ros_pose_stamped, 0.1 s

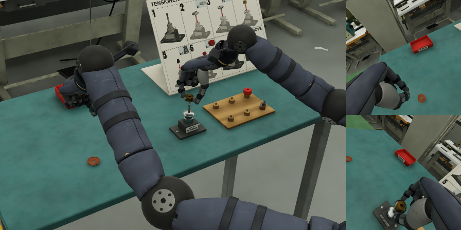R 699 -2 117, -1 18 -98, 97 24 3, 17, tips 16 25 125, 15 69 126, 6 44 67, -10 42 59, -22 40 54. L 736 290 183, 1 -17 -98, -100 0 -1, 0, tips 15 -40 124, 18 -51 126, 7 -44 68, -10 -41 61, -22 -40 55. Base. Camera -95 804 852, 60 -56 -58, -67 -74 3
right_pose: {position: {x: 0.6992, y: -0.0020, z: 0.1166}, orientation: {x: -0.613, y: -0.785, z: -0.066, w: 0.061}}
right_gripper: {position: 0.0165}
right_thumb: {thumb_x: 0.0161, thumb_y: 0.0253, thumb_z: 0.1249}
right_index: {index_x: 0.0155, index_y: 0.0691, index_z: 0.1257}
right_middle: {middle_x: 0.0064, middle_y: 0.0445, middle_z: 0.0667}
right_ring: {ring_x: -0.0097, ring_y: 0.0416, ring_z: 0.0593}
right_little: {little_x: -0.0217, little_y: 0.0405, little_z: 0.0542}
left_pose: {position: {x: 0.7357, y: 0.2904, z: 0.1827}, orientation: {x: 0.706, y: -0.703, z: 0.065, w: 0.060}}
left_gripper: {position: 0.0000}
left_thumb: {thumb_x: 0.0149, thumb_y: -0.0398, thumb_z: 0.1238}
left_index: {index_x: 0.0175, index_y: -0.0514, index_z: 0.1255}
left_middle: {middle_x: 0.0065, middle_y: -0.0438, middle_z: 0.0685}
left_ring: {ring_x: -0.0100, ring_y: -0.0411, ring_z: 0.0610}
left_little: {little_x: -0.0218, little_y: -0.0399, little_z: 0.0550}
base: {forward: 0.0000, left: 0.0000, turn_left: 0.000}

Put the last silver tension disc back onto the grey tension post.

right_pose: {position: {x: 0.6994, y: -0.0018, z: 0.1136}, orientation: {x: -0.613, y: -0.785, z: -0.066, w: 0.061}}
right_gripper: {position: 0.0009}
right_thumb: {thumb_x: 0.0169, thumb_y: 0.0314, thumb_z: 0.1238}
right_index: {index_x: 0.0161, index_y: 0.0630, index_z: 0.1246}
right_middle: {middle_x: 0.0064, middle_y: 0.0445, middle_z: 0.0666}
right_ring: {ring_x: -0.0098, ring_y: 0.0408, ring_z: 0.0590}
right_little: {little_x: -0.0215, little_y: 0.0405, little_z: 0.0544}
left_pose: {position: {x: 0.7356, y: 0.2904, z: 0.1828}, orientation: {x: 0.706, y: -0.703, z: 0.064, w: 0.060}}
left_gripper: {position: 0.0003}
left_thumb: {thumb_x: 0.0150, thumb_y: -0.0434, thumb_z: 0.1224}
left_index: {index_x: 0.0178, index_y: -0.0475, index_z: 0.1243}
left_middle: {middle_x: 0.0065, middle_y: -0.0438, middle_z: 0.0684}
left_ring: {ring_x: -0.0101, ring_y: -0.0412, ring_z: 0.0617}
left_little: {little_x: -0.0215, little_y: -0.0399, little_z: 0.0548}
